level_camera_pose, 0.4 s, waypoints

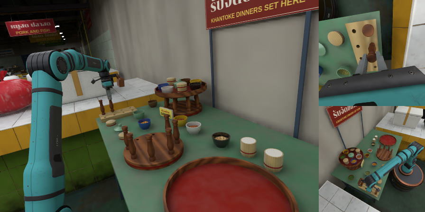R -402 325 1307, 0 100 -1, -49 1 87, 25. Base. Camera 465, -4 31 95, 99 13 0
R400581577500600499451501587025 B500500500

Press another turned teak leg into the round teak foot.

R404569570500600499451500587000
